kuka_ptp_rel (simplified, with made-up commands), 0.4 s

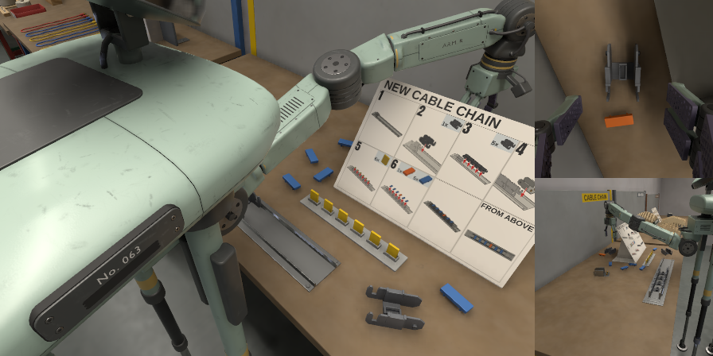R joints 8 111 91 43 -105 -104 -114, 796 -332 157, 1 1 -100, -88 47 0, 80. Torso joints 610. Base. Camera -62 -371 643, 58 46 -67, 60 -80 -4

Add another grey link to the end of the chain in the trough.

PTP_REL {A1 0.33, A2 0.93, A3 4.67, A4 1.34, A5 -3.65, A6 2.94, A7 0.26}
